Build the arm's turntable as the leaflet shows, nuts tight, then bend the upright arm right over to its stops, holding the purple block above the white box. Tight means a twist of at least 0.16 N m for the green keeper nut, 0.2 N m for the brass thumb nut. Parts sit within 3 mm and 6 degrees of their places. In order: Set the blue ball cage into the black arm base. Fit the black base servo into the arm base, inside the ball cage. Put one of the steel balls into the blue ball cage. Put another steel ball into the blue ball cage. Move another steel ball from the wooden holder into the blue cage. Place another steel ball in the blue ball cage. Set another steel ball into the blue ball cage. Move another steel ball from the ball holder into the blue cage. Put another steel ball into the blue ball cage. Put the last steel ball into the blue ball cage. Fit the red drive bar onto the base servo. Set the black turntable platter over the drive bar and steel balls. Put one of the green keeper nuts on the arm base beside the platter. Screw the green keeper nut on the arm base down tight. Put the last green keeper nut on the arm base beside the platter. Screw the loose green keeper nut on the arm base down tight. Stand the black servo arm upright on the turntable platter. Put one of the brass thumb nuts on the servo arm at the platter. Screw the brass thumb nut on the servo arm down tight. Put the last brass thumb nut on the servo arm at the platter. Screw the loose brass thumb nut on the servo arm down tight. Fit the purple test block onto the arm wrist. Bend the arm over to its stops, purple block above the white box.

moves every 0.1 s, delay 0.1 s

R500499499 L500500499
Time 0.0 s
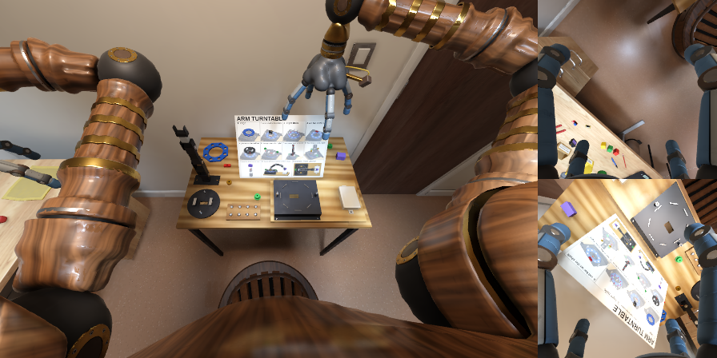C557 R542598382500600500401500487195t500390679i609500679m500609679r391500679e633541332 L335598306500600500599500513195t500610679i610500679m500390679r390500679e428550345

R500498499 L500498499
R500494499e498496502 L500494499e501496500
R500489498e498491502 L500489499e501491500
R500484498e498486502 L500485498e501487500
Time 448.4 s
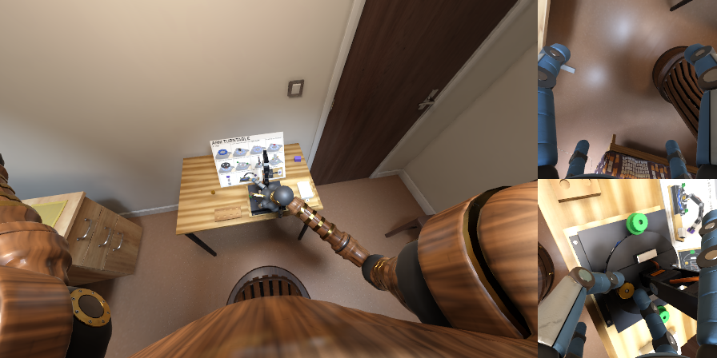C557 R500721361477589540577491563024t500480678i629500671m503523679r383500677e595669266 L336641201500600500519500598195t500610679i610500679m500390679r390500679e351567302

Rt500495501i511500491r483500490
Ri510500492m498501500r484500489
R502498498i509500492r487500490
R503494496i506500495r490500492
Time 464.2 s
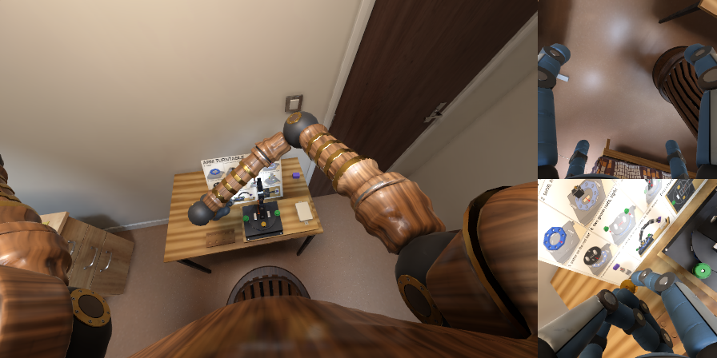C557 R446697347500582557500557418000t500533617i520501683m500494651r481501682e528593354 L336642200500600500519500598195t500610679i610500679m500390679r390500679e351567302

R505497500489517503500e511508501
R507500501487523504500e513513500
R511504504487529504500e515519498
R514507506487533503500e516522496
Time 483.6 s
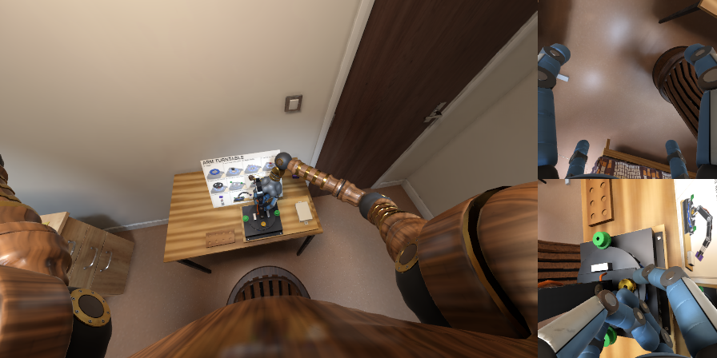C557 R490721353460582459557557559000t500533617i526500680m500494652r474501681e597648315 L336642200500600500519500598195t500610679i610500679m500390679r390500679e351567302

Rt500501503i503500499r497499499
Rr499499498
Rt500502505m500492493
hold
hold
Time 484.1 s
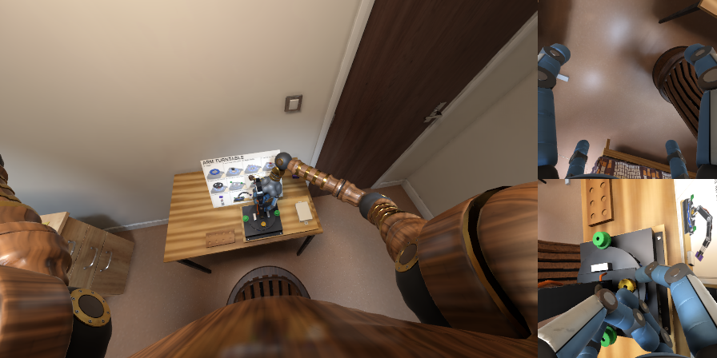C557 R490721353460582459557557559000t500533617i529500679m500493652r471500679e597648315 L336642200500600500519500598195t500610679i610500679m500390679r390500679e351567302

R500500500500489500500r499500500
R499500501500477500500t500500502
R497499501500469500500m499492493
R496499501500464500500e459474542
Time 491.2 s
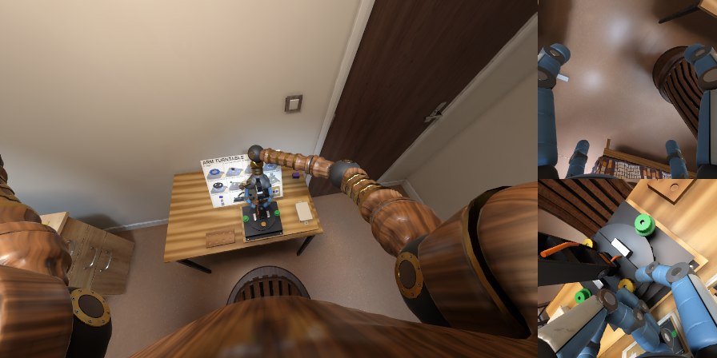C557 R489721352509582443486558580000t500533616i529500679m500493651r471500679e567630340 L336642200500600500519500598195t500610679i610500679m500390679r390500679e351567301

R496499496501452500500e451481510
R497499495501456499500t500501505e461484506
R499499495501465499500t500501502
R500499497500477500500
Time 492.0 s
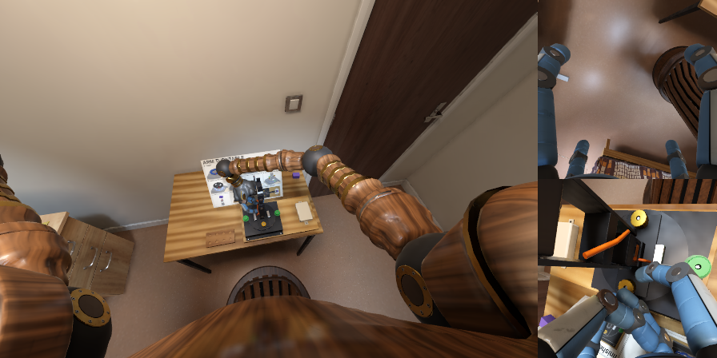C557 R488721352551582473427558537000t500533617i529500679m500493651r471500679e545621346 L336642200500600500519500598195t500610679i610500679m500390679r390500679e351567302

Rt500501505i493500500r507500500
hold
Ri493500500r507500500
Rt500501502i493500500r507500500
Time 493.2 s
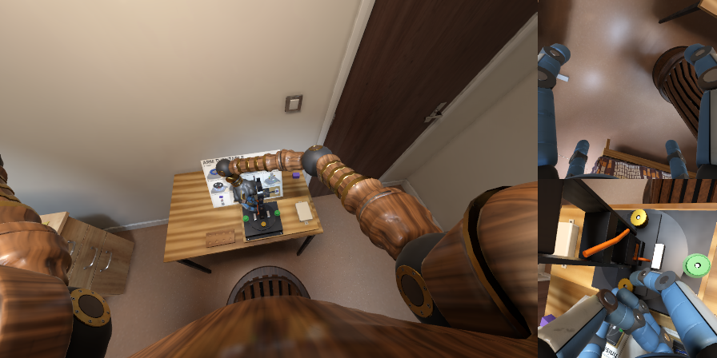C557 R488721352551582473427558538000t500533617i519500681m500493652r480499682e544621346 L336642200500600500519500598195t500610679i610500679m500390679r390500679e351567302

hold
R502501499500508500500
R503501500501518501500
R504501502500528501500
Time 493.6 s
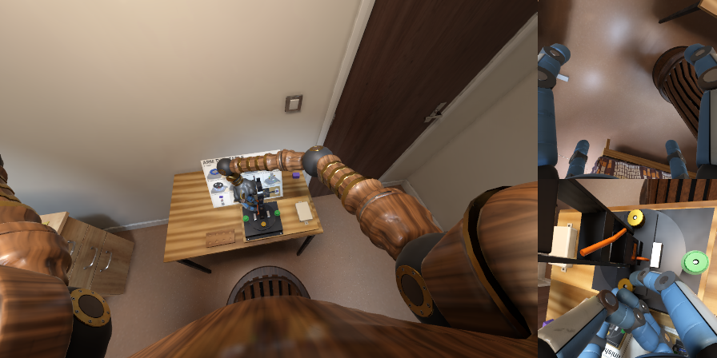C557 R488721352547582468433557547000t500533617i519499681m500493652r480500682e547622345 L336642200500600500519500598195t500610679i610500679m500390679r390500679e351567302

R505500502500535500500e521510496
R506501502500540500500e529512495
R506501501500543501500e538515491
R507501500500544501500e544519486
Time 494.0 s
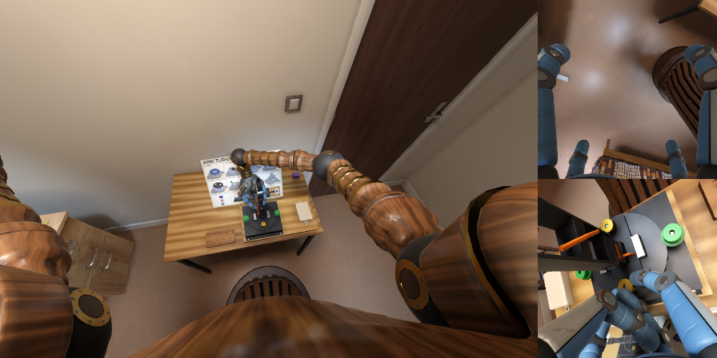C557 R489721353522582447469557576000t500533617i519499681m500493652r480500682e560627343 L336642200500600500519500598195t500610679i610500679m500390679r390500679e351567301

R507501499500543501500e548521481
R507501499499543501500e550524475
R507501498499543501500e551527468
R506501497500542501500e548528462
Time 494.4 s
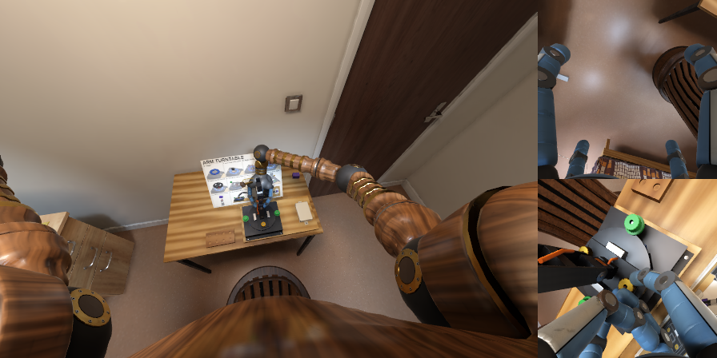C557 R489721353486582445521557579000t500533617i519499681m500493652r480500682e582637332 L336641200500600500519500598195t500610679i610500679m500390679r390500679e351567301

R505500497500539501500e542527458
R504500496500532501500e531523461
R503501497500524501500e521517469
R501501498500514500500
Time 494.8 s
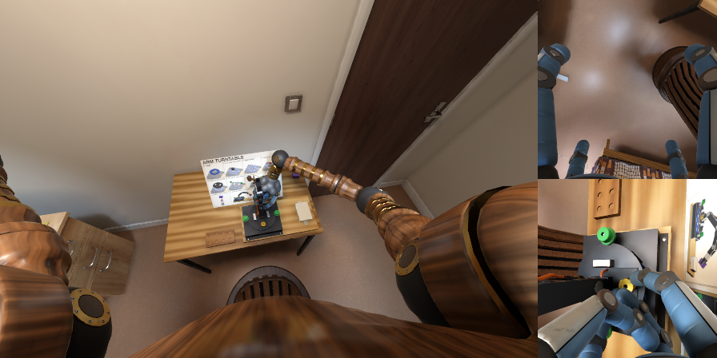C557 R490721353461582458555557561000t500533617i519500681m500493652r480501682e597647317 L336642200500600500519500598195t500610679i610500679m500390679r390500679e350567302

hold
hold
hold
R501500499500500501500t500501502i503500500r496500500
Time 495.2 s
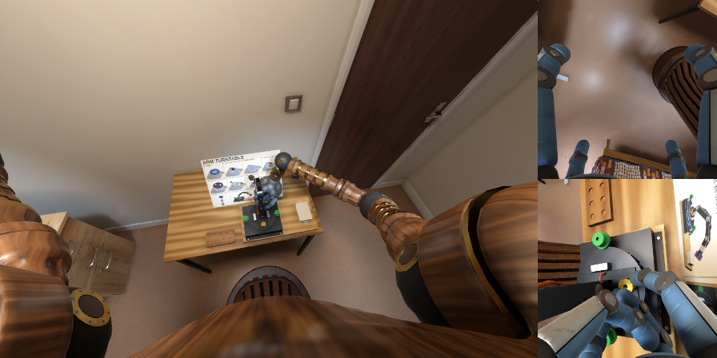C557 R490721353460582459558557558000t500533617i519499681m500493652r480501682e598647315 L336642201500600500519500598195t500610679i610500679m500390679r390500679e351567302

Ri507500500r493500500
Rt500501503
Rt500501504i507501500r493500500
Ri507501500r496500499
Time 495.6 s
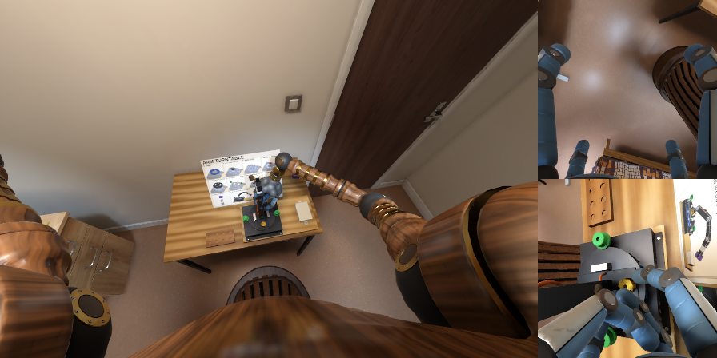C557 R490721353459582459557558558000t500533617i526499681m500493652r473501682e598648315 L336642200500600500519500598195t500610679i610500679m500390679r390500679e351567302

Rt500501505i505500499r497500499
Rr499500498
Ri500500498
Rt500501502
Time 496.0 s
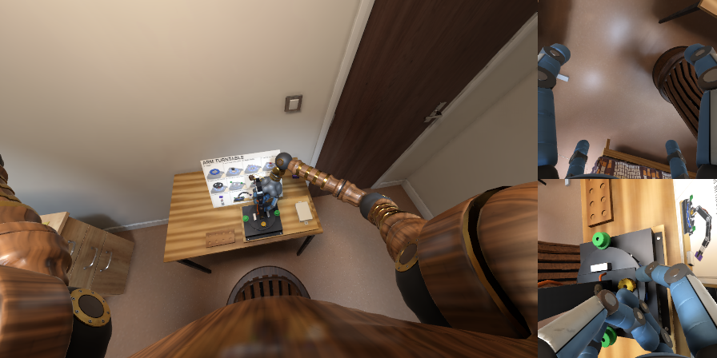C557 R490721353459582459557558558000t500533617i530500680m500493652r471501679e598648315 L336642200500600500519500598195t500610679i610500679m500390679r390500679e351567302

Rr499499499
hold
Rt500501503i501500500
R501500499500498500500t500501504
R500500500500489500500t500501505
R499500501500478500500
R497500501500469500500
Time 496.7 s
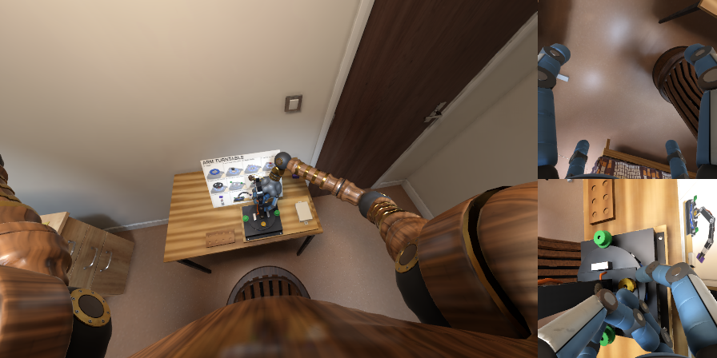C557 R490721353462582457553558562000t500533617i530500679m500493652r470500679e596646317 L336642201500600500519500598195t500610679i610500679m500390679r390500679e350567302

R496499501500464500500
R496499500500460500500t500501502e451471541
R495499499501457500500e445471537
R495498498501454499500e441473529
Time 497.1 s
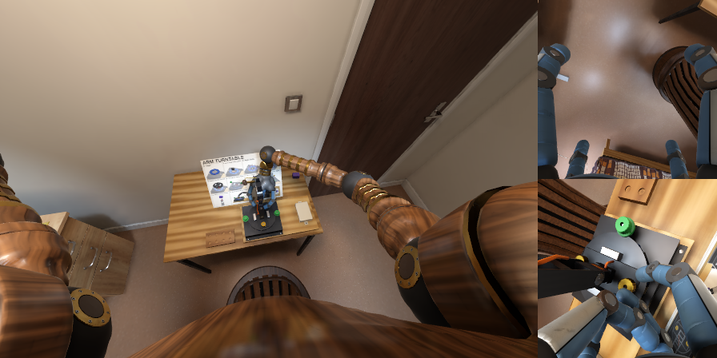C557 R489721352489581443514558580000t500533617i530500679m500493652r470500679e579636334 L336642200500600500519500598195t500610679i610500679m500390679r390500679e351567301

R495499497501453499500t500501503e441477521
R495499497501452500500t500501504e445479515
R496499496501452500500e452481510
R497499495501456499500t500501505e462485506
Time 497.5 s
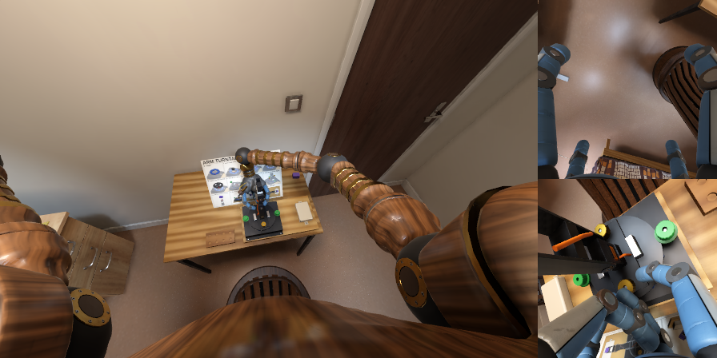C557 R488721352533582453451557566000t500533617i530500679m500493652r470500679e552624345 L336642200500600500519500598195t500610679i610500679m500390679r390500679e351567301

R499499495501465499500e473489503
R500499496500476500500e483493502
R501500498500489500500t500501502
hold
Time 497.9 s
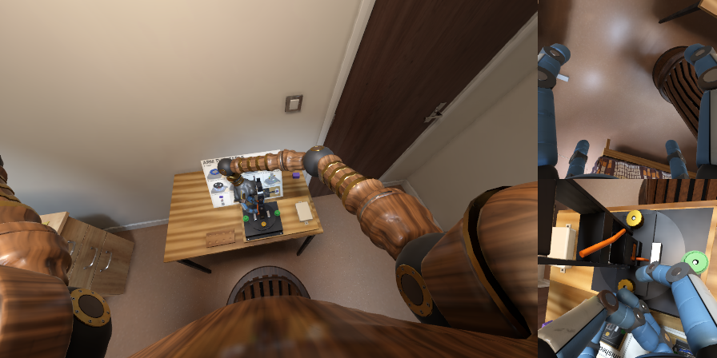C557 R488721352551582473427557538000t500533617i530500679m500493652r470500679e545621346 L336642200500600500519500598195t500610679i610500679m500390679r390500679e351567302

R501499500
Rt500501503
Rt500501504i493500500r507500500
hold
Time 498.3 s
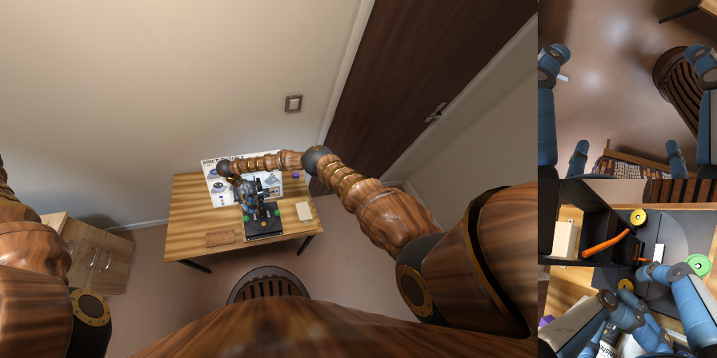C557 R488721352551582473427557538000t500533617i530500679m500493652r471500679e545621346 L336641200500600500519500598195t500610679i610500679m500390679r390500679e351567301

Rt500501505i493500500r507500500
Ri493500500r507500500
Ri493500500r507500500
Rt500501502i492500499r507500500
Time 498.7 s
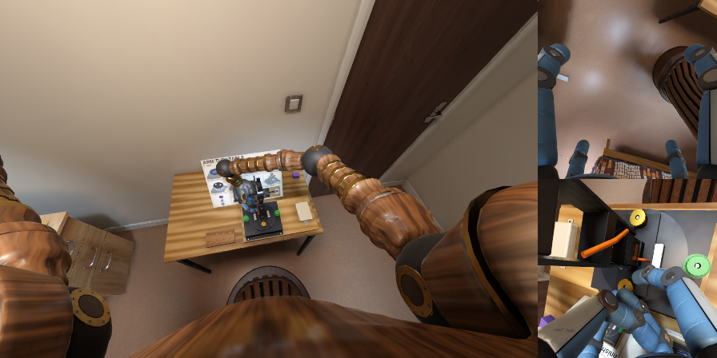C557 R488721352551582473427557538000t500533617i521500679m500493652r479500679e545621346 L336642200500600500519500598195t500610679i610500679m500390679r390500679e351567301

Ri491500498r507501499
Ri490500496r508501499
Rt500501503i489501496r509502497
Rt500501504i490501496r510502496
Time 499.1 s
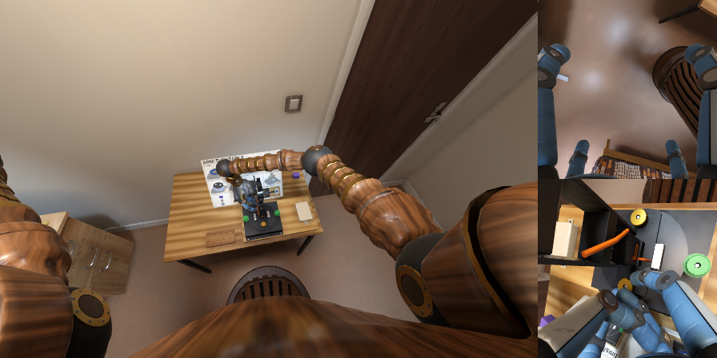C557 R488721352551582473427557538000t500533617i519500681m500493652r479500682e545621346 L336642200500600500519500598195t500610679i610500679m500390679r390500679e351567302

hold
Rt500501505i491500495r510501496
hold
R502501499500504500500
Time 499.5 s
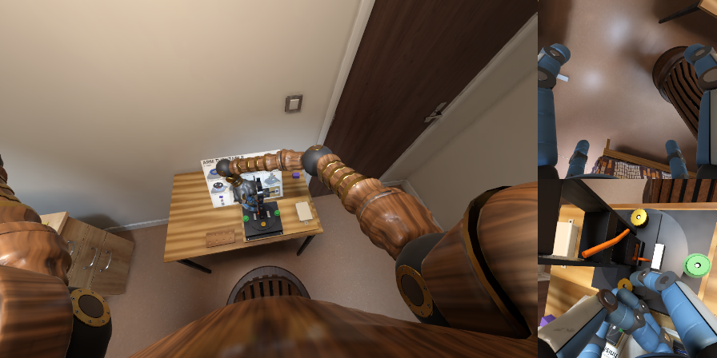C557 R488721352551582474427557538000t500533617i518500681m500493652r480500682e545621346 L336642200500600500519500598195t500610679i610500679m500390679r390500679e351567302

R502500500500511500500
R503500501500521501500
R504500501500531501500
R506500501500538500500e524511495
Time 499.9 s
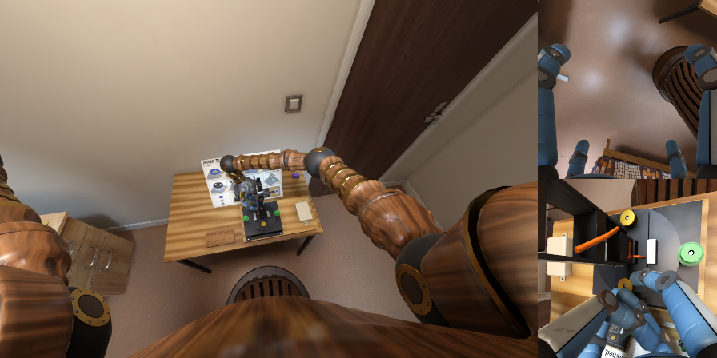C557 R488721352541582460442557558000t500533617i519500681m500493652r480500682e550624345 L336642200500600500519500598195t500610679i610500679m500390679r390500679e351567302

R506501501500541500500e532512494
R506501501499543501500e540516490
R507500500499543501500e546520485
R507500499500543501500e550523478
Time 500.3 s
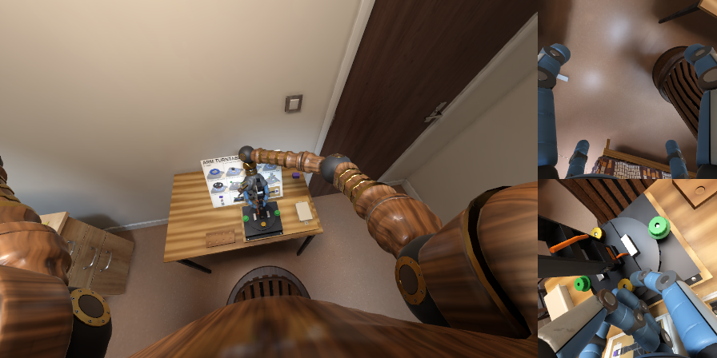C557 R489721353514582444481557580000t500533617i519500681m500493652r480500682e562628342 L336641200500600500519500598195t500610679i610500679m500390679r390500679e351567301

R507500498500543501500e552525471
R507500497500543501500e550526465
R506501497500541501500e546527460
R504501496499536501500e537526460
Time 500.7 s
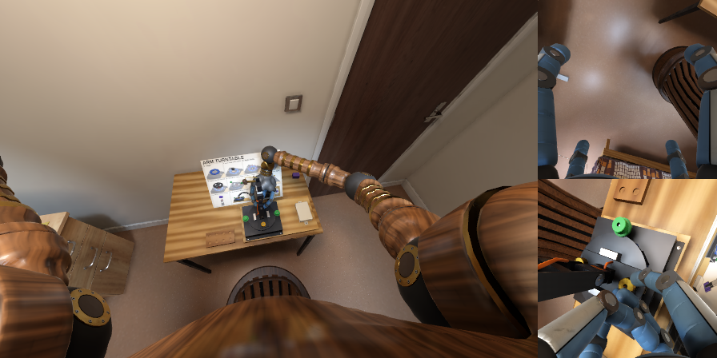C557 R490721353474582450538557573000t500533617i519500681m500494652r480500682e589641326 L336642200500600500519500598195t500610679i610500679m500390679r390500679e350567301

R503500496499529501500e527521464
R502500497500520501500
hold
R501500499500502500500
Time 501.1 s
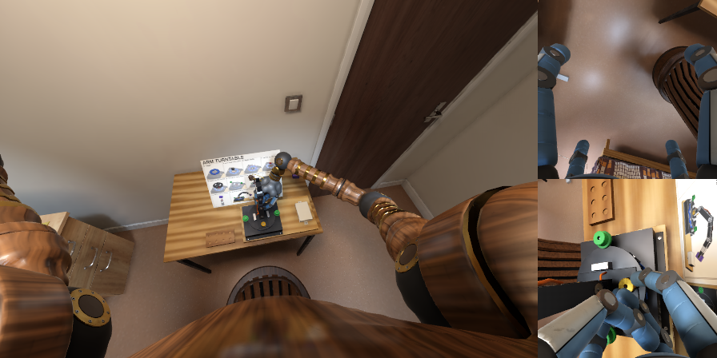C557 R490721353460582459557557559000t500533617i520500681m500493652r481501682e597647316 L336642201500600500519500598195t500610679i610500679m500390679r390500679e350567302

hold
hold
Rt500501502i507500500r493500500
hold
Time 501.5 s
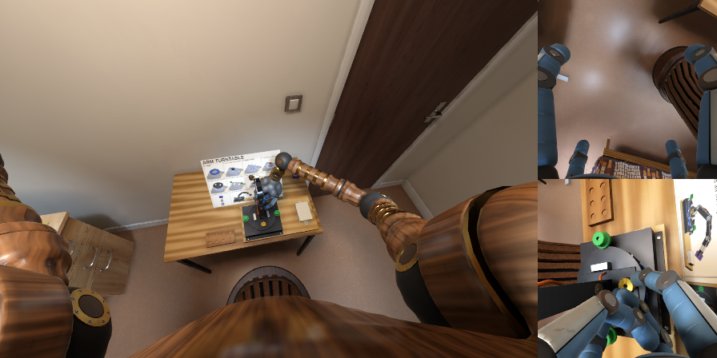C557 R490721353460582459558557558000t500533617i520500681m500493652r480500682e598647315 L336642200500600500519500598195t500610679i610500679m500390679r390500679e351567302

Ri507501500
Rt500501503i507500500r494500500
Rt500501504i504500499r496500499
Rr496500499
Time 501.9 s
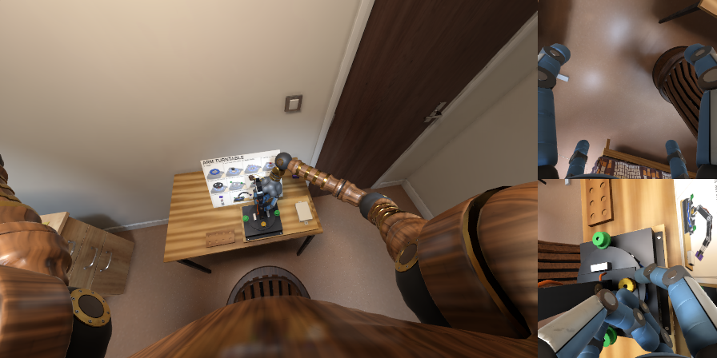C557 R490721353460582459558557558000t500533617i529500680m500493652r472500681e598648315 L336642200500600500519500598195t500610679i610500679m500390679r390500679e351567302

Rt500501505r498500498
hold
Ri501500499
Rt500501502
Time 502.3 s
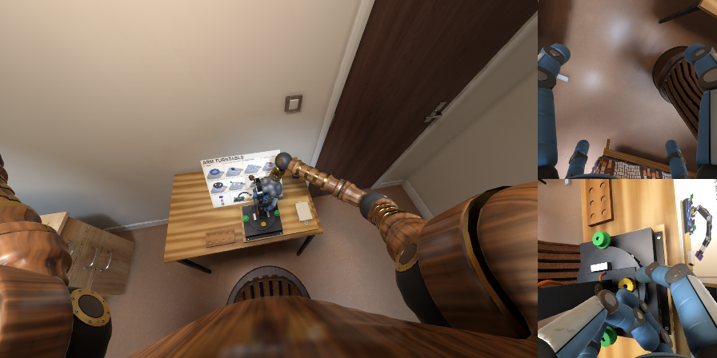C557 R490721353460582459558557558000t500533617i529500679m500493652r471500679e598648315 L336642200500600500519500598195t500610679i610500679m500390679r390500679e350567302

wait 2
R500500500500489500500t500501503
R498500501500477500500t500501504
R496500501500468500500
R496500501500464500500t500501505e458474543
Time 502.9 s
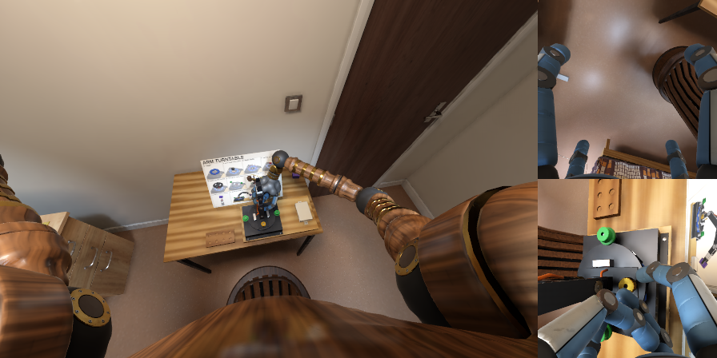C557 R490721353467582453547557567000t500533617i530500679m500493652r470500679e593644321 L336642201500600500519500598195t500610679i610500679m500390679r390500679e350567302

R496499500500460500500e451472541
R496498499501457500500e445472535
R495499498501455500500t500501502e441474528
R495499497501453500500e441478521
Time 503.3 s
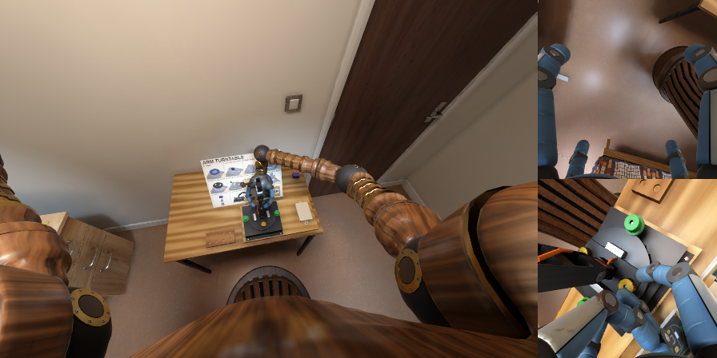C557 R489721352504582443493557582000t500533617i530500679m500493652r470500679e567630340 L336642200500600500519500598195t500610679i610500679m500390679r390500679e351567301

R495499496501452499500e444480515
R496499496501452499500t500501503e450481510
R497499496501456500500t500501504e461485506
R498499496501465500500e472489504
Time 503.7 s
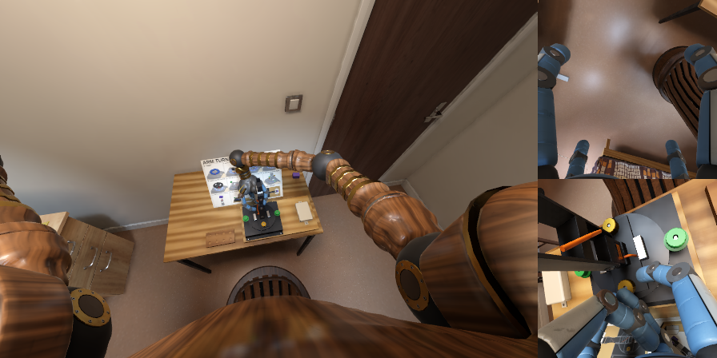C557 R488721352541582460441557557000t500533617i530500679m500493652r470500679e548623345 L336642200500600500519500598195t500610679i610500679m500390679r390500679e351567301

R499499496500476500500t500501505
R501500497500489500500
hold
Rt500501502
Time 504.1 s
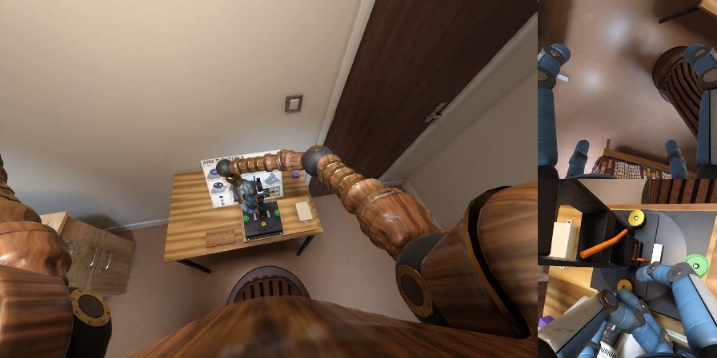C557 R488721352550582473427557537000t500533617i530500679m500493652r470500679e545621346 L336642200500600500519500598195t500610679i610500679m500390679r390500679e351567302

hold
Ri493500500r507500500
Rt500501503
R501499499t500501504i493500500r507500500
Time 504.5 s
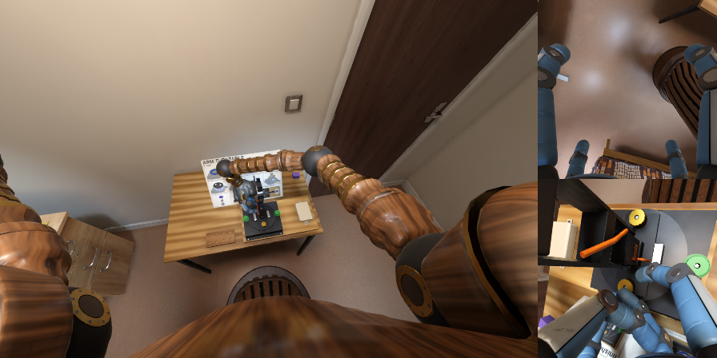C557 R488721352550582473427557538000t500533617i526500679m500493652r475500680e545621346 L336642200500600500519500598195t500610679i610500679m500390679r390500679e351567301

Ri493500500r507500500
Rt500501505i493500500r507500499
Ri493500499r507499499
Ri492499498r508499499
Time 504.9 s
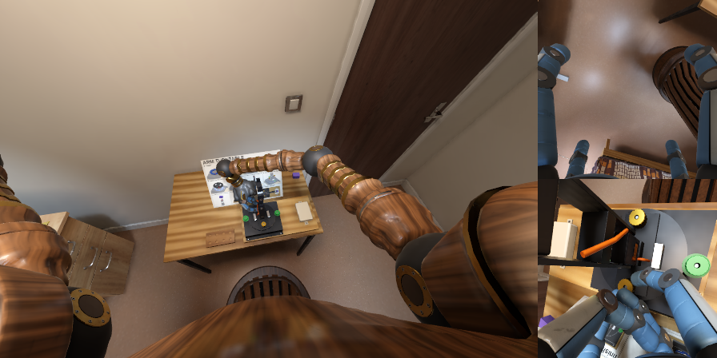C557 R488721352550582473427557538000t500533617i520500680m500493652r479500680e545621346 L336642200500600500519500598195t500610679i610500679m500390679r390500679e351567301

Rt500501502i491499498r508499498
Ri491499497r510499496
Ri490499496
Rt500501503
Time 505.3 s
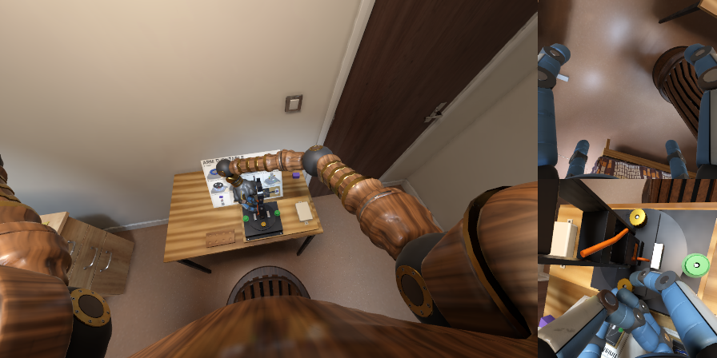C557 R488721352550582473427557538000t500533617i518500681m500493652r479499682e545621346 L336642200500600500519500598195t500610679i610500679m500390679r390500679e351567301

Rt500501504
hold
R502500499500504500500
R502499500500511500500
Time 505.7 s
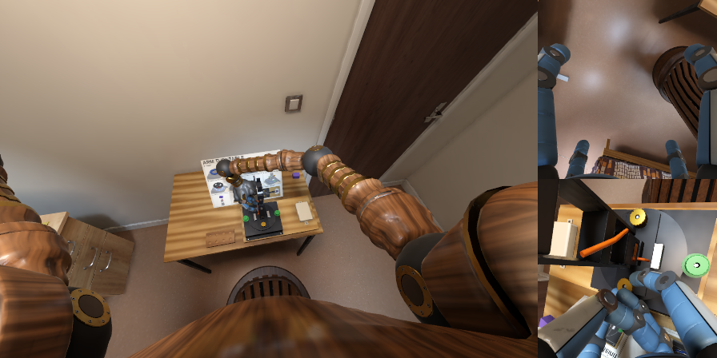C557 R488721352550582472428557540000t500533617i518499681m500493652r479499682e545621346 L336642200500600500519500598195t500610679i610500679m500390679r390500679e351567301

R503499501500520500500
R504500502500530500500
R505500502500538500500e523510496
R506499501500541500500e533512494
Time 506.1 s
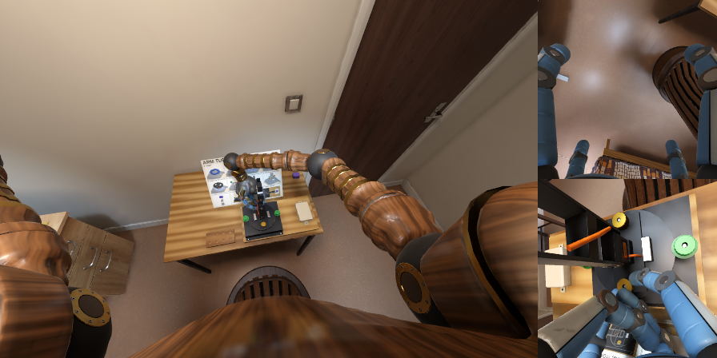C557 R488721352535582454451557566000t500533617i518499681m500493652r479500682e553625344 L336642200500600500519500598195t500610679i610500679m500390679r390500679e351567301

R507500501500542501500e540516490
R507500500500543501500e546519485
R507499499500543501500e549522480
R507500498500543501500e551525473
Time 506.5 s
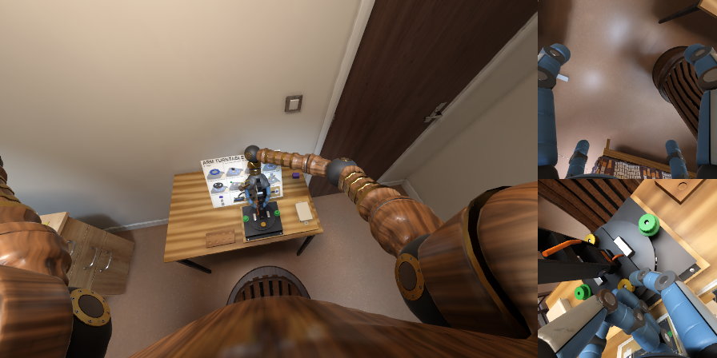C557 R489721353500582443501557582000t500533616i518499681m500493652r480501682e573633338 L336642200500600500519500598195t500610679i610500679m500390679r390500679e351567301

R506500497499542501500e549526466
R506500497499540501500e545526461
R505500496500536501500
R503499496500529501500
